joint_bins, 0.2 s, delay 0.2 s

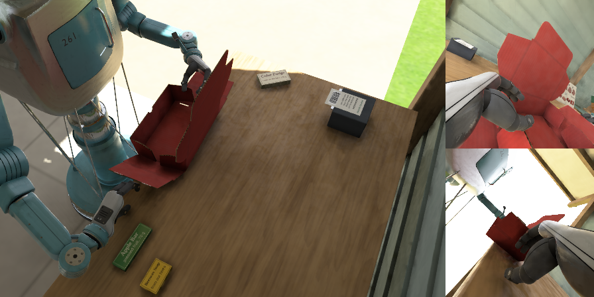R joints 31 34 -12 47 114 -101 -109, 427 -279 821, 1 69 -72, 1 72 69, 45, tips 15 17 124, 21 77 125, 4 76 125. L joints -8 12 2 103 96 -49 -10, 407 117 869, 6 -98 -21, -99 -4 -12, 40, tips 17 -24 124, 21 -76 126, 5 -84 125. Torso joints 313. Base. Camera 857 -576 1689, -26 52 -81, 90 43 0

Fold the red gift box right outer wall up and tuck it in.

128 128 128 128 128 128 128 118 128 128 128 128 128 128 128 128 128 129 128 128 127 128 128 128 121 126 157 137 128 109 132 127 118 131 128 128 128 128
